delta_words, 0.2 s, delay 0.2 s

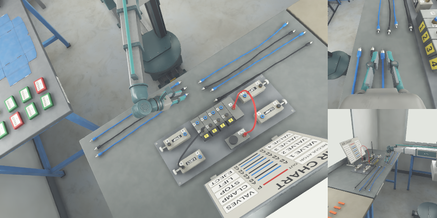R -112 1026 412, 68 57 45, 55 1 -84, 21. Base. Camera 1066, -18 93 32, 98 19 0

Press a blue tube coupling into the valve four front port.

R right 15 down 23 away 10 tipaway 0 B500500500
